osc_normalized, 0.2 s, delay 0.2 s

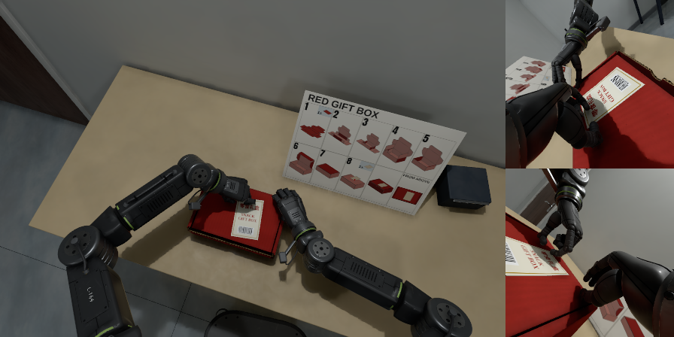R 523 35 93, 49 37 -79, 64 47 61, 12, tips 13 28 103, 18 53 105, 3 53 105, -10 54 102, -23 55 92. L 501 141 81, 1 -8 -100, -5 100 -8, 14, tips 14 -21 91, 14 -58 92, 5 -37 62, -8 -34 56, -18 -32 50. Base. Camera 220 43 1027, 38 8 -92, 21 -98 0

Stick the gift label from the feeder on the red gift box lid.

[0.000, 0.000, 0.000, 0.000, 0.000, 0.000, -0.03, 0.000, -0.008, -0.006, 0.000, 0.000, 0.000, 0.000, 0.000, 0.000, 0.000, 0.000, 0.000, 0.000, 0.000, 0.000, -0.002, 0.001, -0.018, 0.000, 0.000, 0.000, 0.66, 0.000, 0.000, 0.000, 0.000, 0.000, 0.000, 0.000, 0.000, 0.000, 0.000, 0.000, 0.000, 0.000, 0.000, 0.000, 0.000, 0.000, 0.000]
